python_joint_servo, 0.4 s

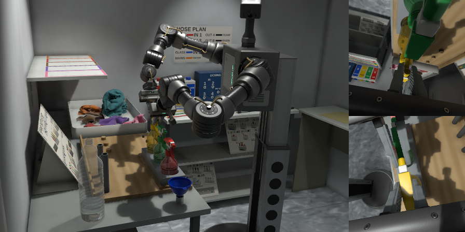R joints 110 3 -121 94 -28 24 -94, 493 81 238, -14 48 -87, 96 26 -1, 21. L joints 62 48 -55 123 -67 -3 -98, 478 138 233, 19 -68 -71, 96 27 0, 13. Torso joints 803. Base. Camera 511 1619 695, -7 -96 -29, -100 7 2
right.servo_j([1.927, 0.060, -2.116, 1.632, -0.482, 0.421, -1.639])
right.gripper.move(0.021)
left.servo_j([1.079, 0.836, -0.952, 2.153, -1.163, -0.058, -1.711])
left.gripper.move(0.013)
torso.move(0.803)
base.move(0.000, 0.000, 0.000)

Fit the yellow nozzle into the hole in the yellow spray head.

right.servo_j([1.926, 0.063, -2.116, 1.633, -0.480, 0.421, -1.643])
right.gripper.move(0.000)
left.servo_j([1.071, 0.843, -0.949, 2.154, -1.156, -0.054, -1.720])
left.gripper.move(0.000)
